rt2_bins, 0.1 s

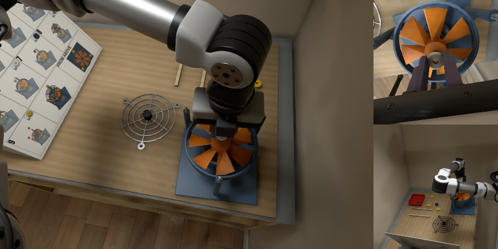R 469 -297 172, 0 0 -100, -11 -99 0, 24. Base. Camera 274 -255 605, 44 7 -90, 2 -100 -6

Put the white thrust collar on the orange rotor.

0 128 128 126 128 128 128 254 128 128 128
